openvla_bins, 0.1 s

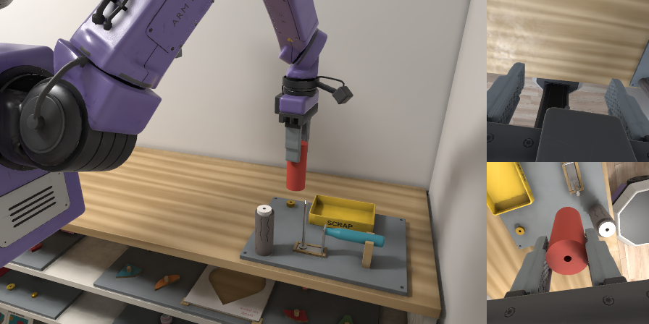R 110 -22 803, 1 91 42, -44 38 -81, 40. L -210 -277 982, 0 91 42, 92 16 -37, 94. Base. Camera 537, -1 -91 -42

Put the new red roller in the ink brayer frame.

130 132 126 129 132 130 80 128 128 128 128 128 128 255 128 128 128
